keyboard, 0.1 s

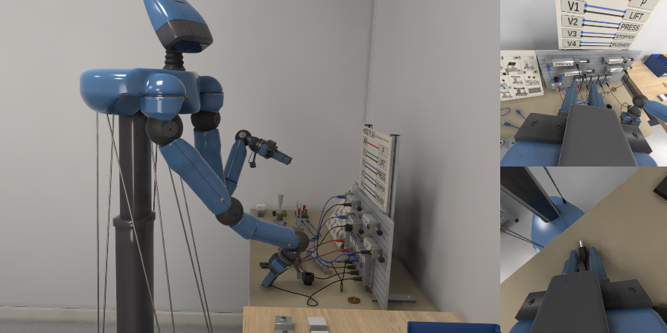R 92 766 1830, -48 84 27, 49 0 87, 24. L 173 339 2144, 87 37 -32, -34 0 -94, 24. Base. Camera 785, 1 17 99, 100 -3 0

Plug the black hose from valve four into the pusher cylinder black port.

R> r1 x24
